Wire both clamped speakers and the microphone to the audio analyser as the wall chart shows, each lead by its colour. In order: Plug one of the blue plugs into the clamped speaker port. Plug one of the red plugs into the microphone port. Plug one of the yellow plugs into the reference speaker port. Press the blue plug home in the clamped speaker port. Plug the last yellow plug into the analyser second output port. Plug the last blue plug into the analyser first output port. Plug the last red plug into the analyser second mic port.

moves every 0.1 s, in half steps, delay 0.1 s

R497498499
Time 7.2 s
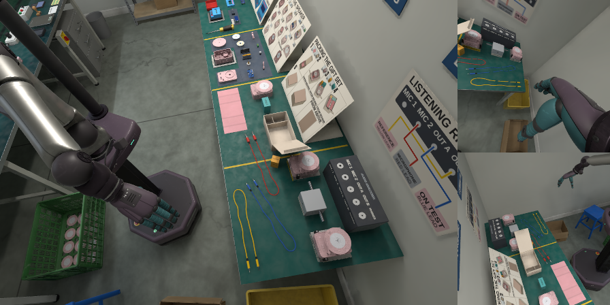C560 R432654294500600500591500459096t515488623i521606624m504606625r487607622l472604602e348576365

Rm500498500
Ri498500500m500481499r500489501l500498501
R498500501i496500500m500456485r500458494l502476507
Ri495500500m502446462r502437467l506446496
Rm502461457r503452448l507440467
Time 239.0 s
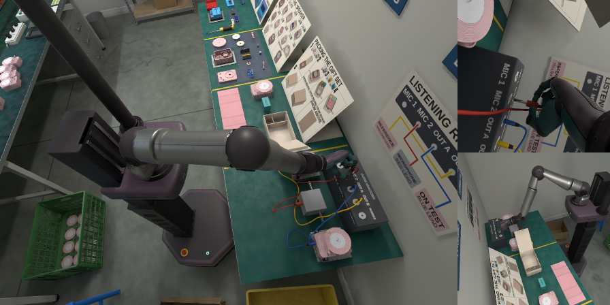C560 R592705334577539449559489580002t518534606i520557608m507545563r490543557l478542551e496610312

hold
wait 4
R496500501
R496502501
R496504501
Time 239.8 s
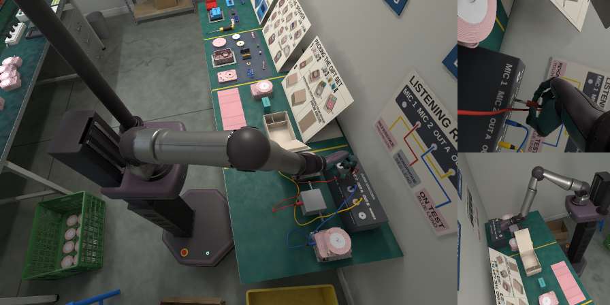C560 R592706334577539449559489580002t518534606i520557608m507545563r490543557l478542551e497611312

R497506499
R497504499
R497506499
R497506499
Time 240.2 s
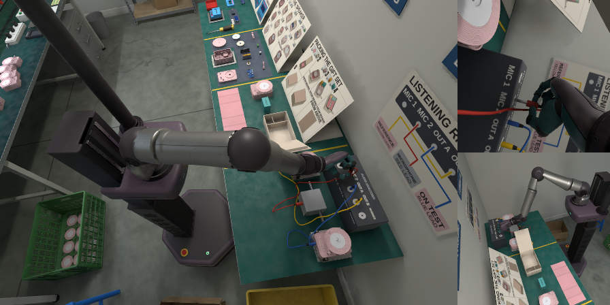C560 R591707335577539449559489580002t518534606i520557608m507545563r490543557l478542551e497612312

R497506499
R499506498
R499506498
R499506498
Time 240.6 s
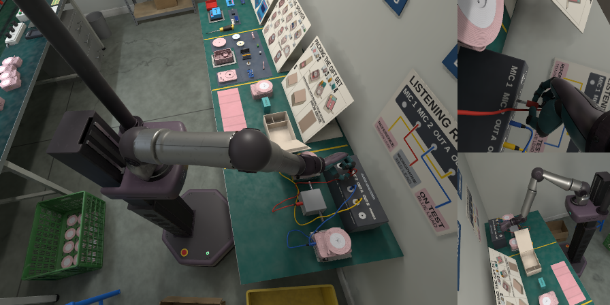C560 R591708334577539449559489580002t518534606i520557608m507545563r490543557l478542551e497613312

R497504499
hold
Rt501511495i501489494
Rt501513493i502487492
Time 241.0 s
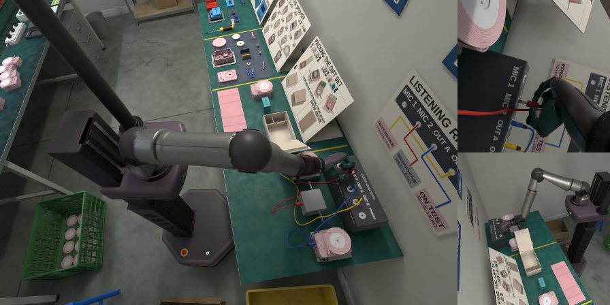C560 R591709335577539449559489580002t518534606i520557608m507545563r490543557l478542551e498613312

Rt501515492i502485491
Rt502517491i503484490
Rt503518490i504483489
Rt503520488i504481487
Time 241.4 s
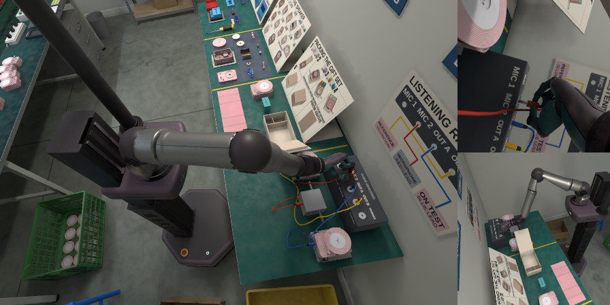C560 R591709335577539449559489580001t517534606i519556608m507545563r490543557l478542551e498613312

R499502498t503521487i504480486
R499504498t503522487
R497508499
R496510498
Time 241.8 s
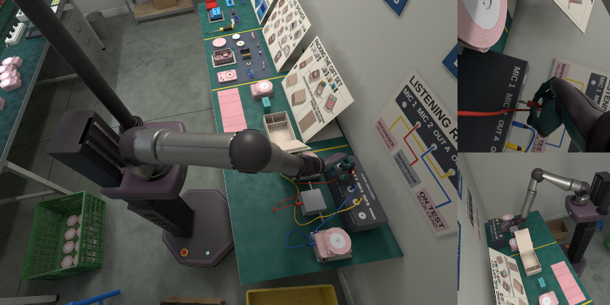C560 R591709334577539449559489580001t516534606i519556608m507545563r490543557l478542551e498614312

R496512498
R496512498
R496514498
R498514497
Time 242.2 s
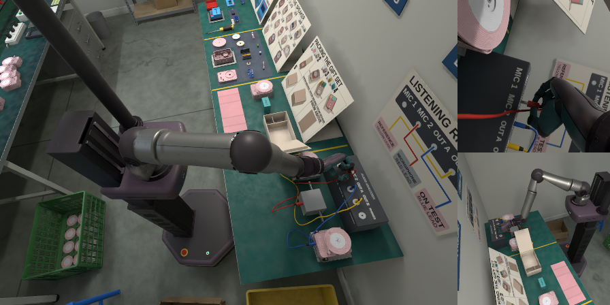C560 R591711335577539449559489580001t516534606i519556608m507545563r490543557l478542551e498615312

R496512498
R496512498
R496516498
R496518498
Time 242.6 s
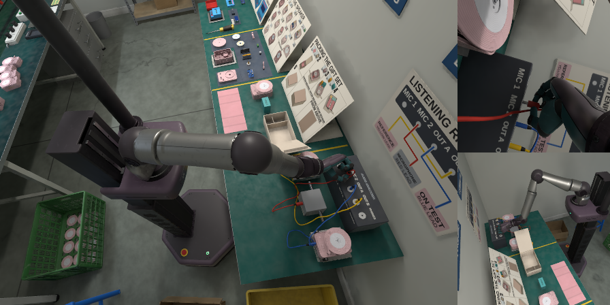C560 R591711335577538449559488580001t516534606i519556608m507545563r490543557l478542551e498616312

R496518498
R497518495
R497518495
R498520497
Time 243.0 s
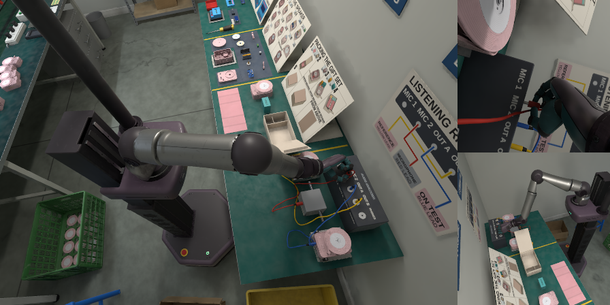C560 R591712334577538449559488580001t515535606i519556607m507545563r490543557l478542551e499617312

R498520497
R496518498498500501500
hold
hold
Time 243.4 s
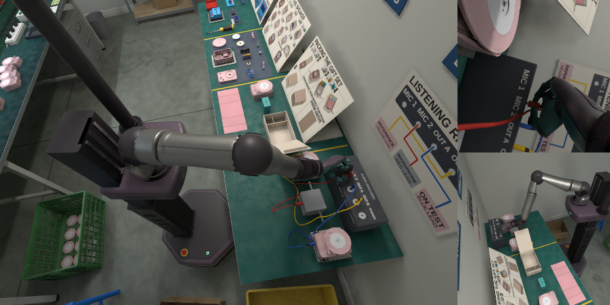C560 R591714334577538449559488580001t515535606i519556607m507545563r490543557l478542551e499618312

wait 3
R497510499
R496510501
R496512501
R494512499
R493512497
hold
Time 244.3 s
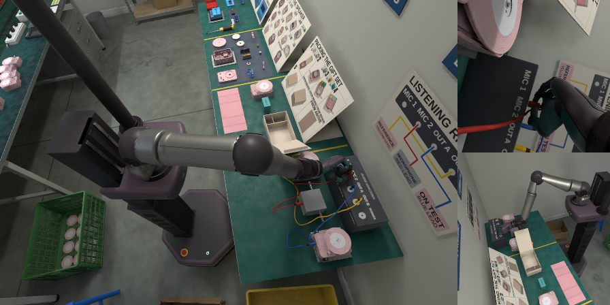C560 R591714334577538449559489580001t515535606i519556607m507545563r490543557l478542551e499618312

R495512496
hold
R497510495
R498510494
R499510496
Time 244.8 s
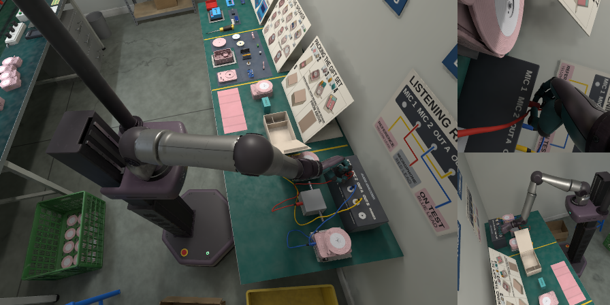C560 R591715334577538449559489580001t515535606i519556607m507545563r490543557l478542551e499619312

hold
R499508498
hold
R498508501
hold
R497508499
R496508498
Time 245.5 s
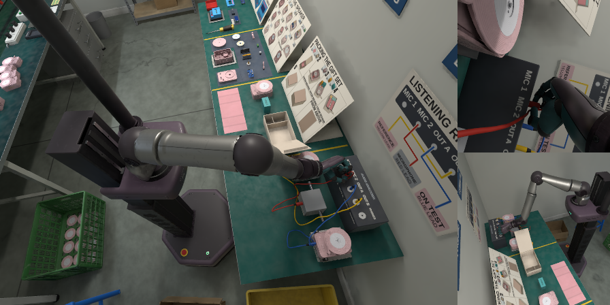C560 R591715334577538449559489580001t515535606i519556607m507545563r490543557l478542551e499619313

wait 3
R496510501
hold
R494510502
R493510500
hold
R493510497
R495510496
hold
R497510495
hold
R498510497
hold
R499510498
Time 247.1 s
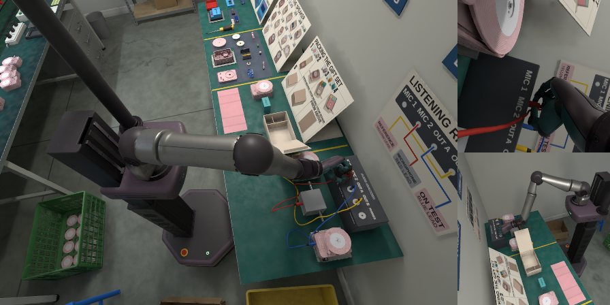C560 R591715334577538449559489580001t515535606i519556607m507545563r490543557l478542551e499619313

hold
R498510501
Re501510494
R497510499
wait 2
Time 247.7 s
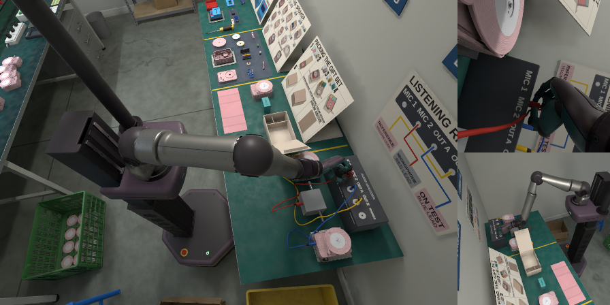C560 R591715334577538449559489580001t515535606i519556607m507545563r490543557l478542551e499619312

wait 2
R499506498
R499504498
R499500498
R499498498
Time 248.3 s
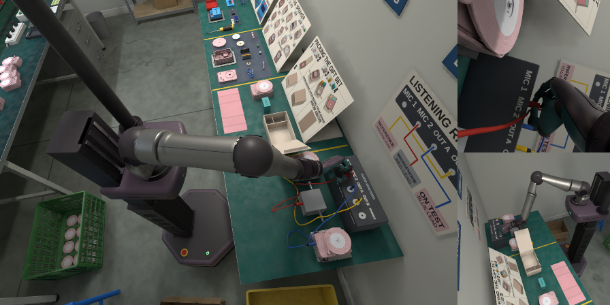C560 R591715334577539449559489580001t515535606i519556607m507545563r490543557l478542551e499619312

R499496498
R499494498
hold
R499492498
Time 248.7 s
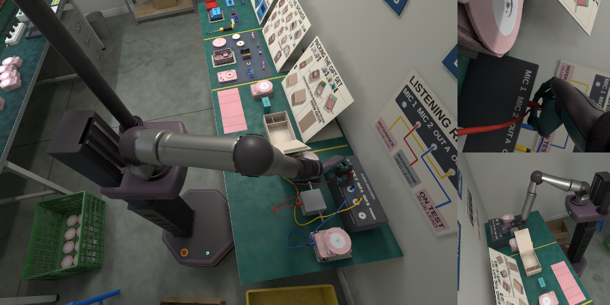C560 R591715334577539449559489580001t516534606i519556608m507545563r490543557l478542551e499618312

hold
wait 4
Rt503519488i504483488m500500501
R499496498t502510496i502493495m500499505r500499502l501498502
Rt500497499i499507499m500499509r500498507l501498506
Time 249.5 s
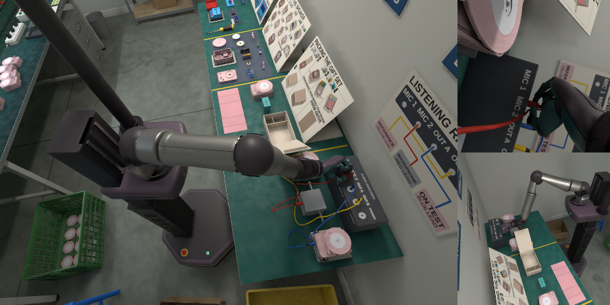C560 R591714334577538449559489580001t517534606i519556608m507545563r490543557l478542551e499618312

Rt500493500i498511500m500501508r500499505l501498507
Rt499492501i498512500m500500506l500499505
Rt500494501i499506501r500500502
Rt500498500l500500501
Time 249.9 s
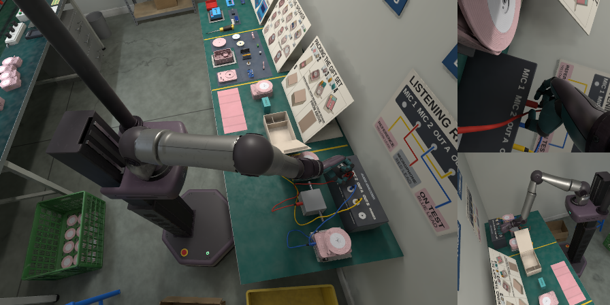C560 R591714334577538449559489580015t517526607i517568607m507544574r490541563l479539559e499618312

Rr500500502
Ri500499500r500500502
hold
Rr500499501
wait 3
R496498501
R492496503
R487492506
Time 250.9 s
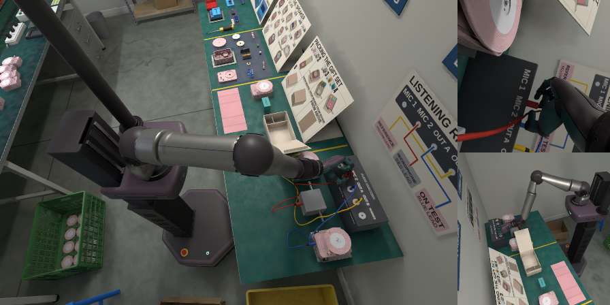C560 R591714334577539449559489580014t517526606i517567608m507544574r490540566l479539559e499617312

R483488511
R480482513500498500500t501500500
R478476514
R480470513500492500500
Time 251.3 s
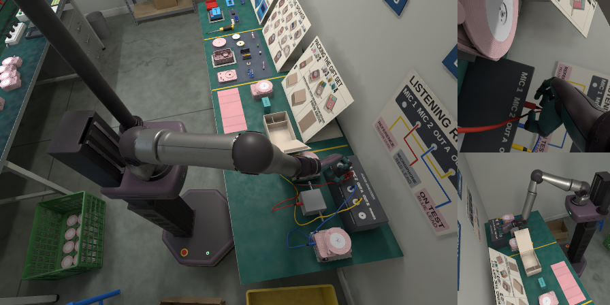C560 R589712336577539449559489580015t517526606i517567608m507544574r490540566l479539559e499616312

R482462509500486500500
R486452507500480500500t499500500
R489444505500476500500
R488438503500474500500e469454463
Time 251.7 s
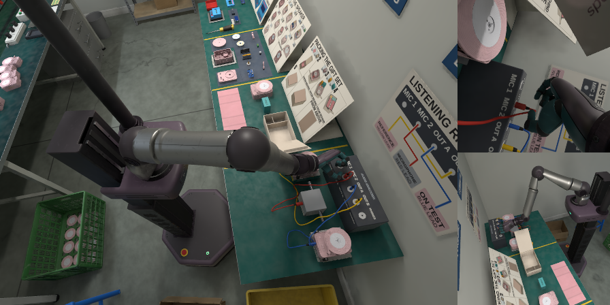C560 R586707338580539454553490584014t518526606i517567608m507543574r490540566l479539559e496609311

R487438499500474500500
R477440494500478500500t500496500i500504500
R466446489500480500500
R455450489500484500500t499491501i499509500
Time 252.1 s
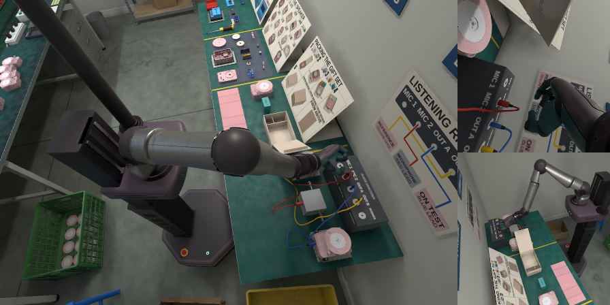C560 R584696339586539467540490591016t517525606i517568608m507544574r490540566l479539559e490601305

R448454486500486500500
R442458485500488500500t498492504i498509505
R439460483502488499500t499493507i499508508
R437464484502488499500t499494507i499507509e453462471
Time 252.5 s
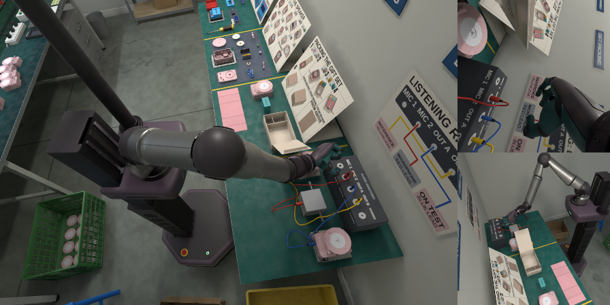C560 R576688337589539475531490594030t516516608i516578610m507544574r490540566l479539559e483592300

R436464482500488500500t500493511i500505511
R436466482500490500500t500493509i500508509
R435468481500492500500t501490507i500509505
R436472482500492500500t501491504i500508502
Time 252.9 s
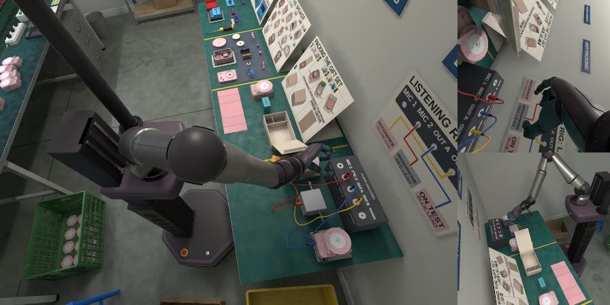C560 R565682335590538481525490596046t515506621i515589624m507544574r490540566l479539559e474585296

R436474482500492500500t500489501i500508500
R437474481500494500500t500493500e452470486
R436476482500494500500t499491498i500507498
R437478481500494500500
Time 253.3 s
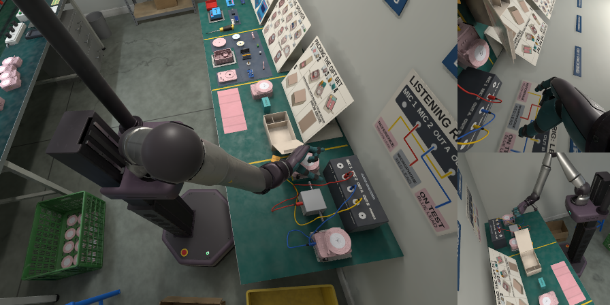C560 R554677332591538485520490597064t516494624i515600625m507544574r490540566l479539559e466579294

R441480483500494500500t500496499
R447482485500494500500
R452486486
R461490487500496500500
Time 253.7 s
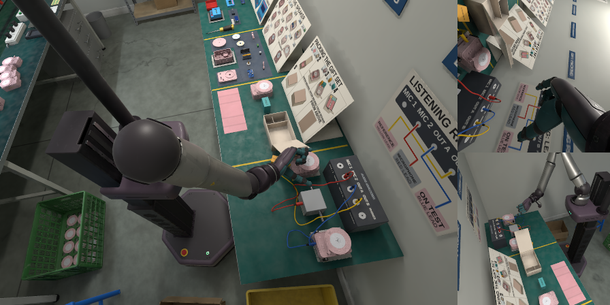C560 R544673329592539488517490598072t515488623i515605623m507544574r490540566l479539559e458574293

R465492490
R471494493500496500500
R477494494
R484496498
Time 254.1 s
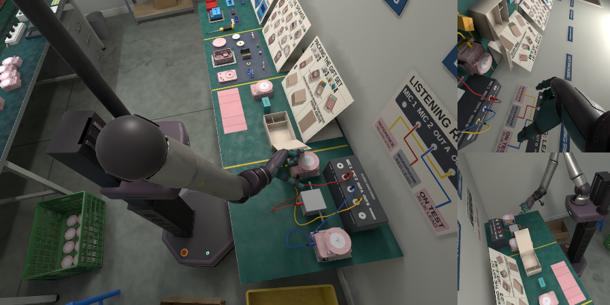C560 R537672327592539490515490598072t515487623i515605623m507544574r490540566l479539559e454571293

hold
R496498501
hold
hold
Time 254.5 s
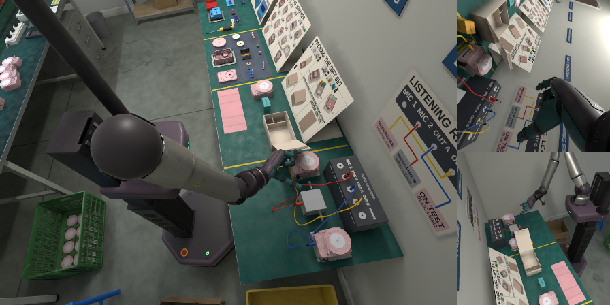C560 R536672327592539491514490598072t515487623i515605623m507544574r490540566l479539559e453571293

hold
hold
hold
hold
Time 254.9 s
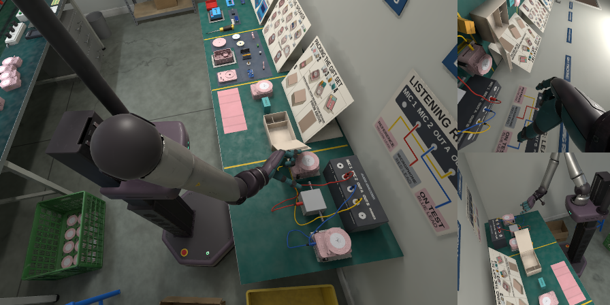C560 R536672327592539491514490598072t515487623i515605623m507544574r490540566l479539559e452571293

hold
hold
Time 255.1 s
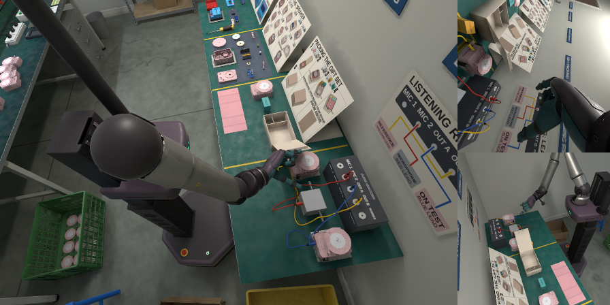C560 R536672327592539491514490598072t515487623i515605623m507544574r490540566l479539559e452571293

hold
hold
hold
hold
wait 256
done
